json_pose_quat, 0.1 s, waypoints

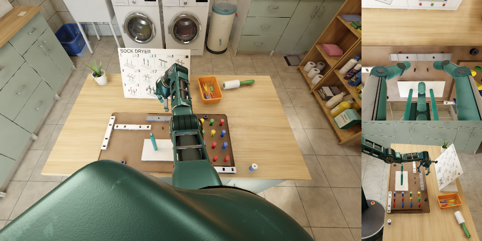R 434 479 1011, 0 0 -100, 22 -98 0, 57, tips 0 -37 153, 32 18 153, -32 18 153. Base. Head 43 57. Camera 81 49 1684, 40 38 -83, 69 -73 0
{"arm": {"position": [0.434, 0.479, 1.011], "rotation": [0.001, 0.994, 0.108, 0.000], "gripper": 0.057, "thumb": [0.000, -0.037, 0.153], "index": [0.032, 0.018, 0.153], "middle": [-0.032, 0.018, 0.153]}, "base": [0.000, 0.000, 0.000], "head": [0.759, 0.988]}

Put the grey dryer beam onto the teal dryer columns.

{"arm": {"position": [0.434, 0.480, 0.978], "rotation": [0.000, 0.995, 0.104, 0.002], "index": [0.032, 0.019, 0.153], "middle": [-0.032, 0.019, 0.153]}, "base": [-0.001, 0.000, 0.001], "head": [0.757, 0.988]}
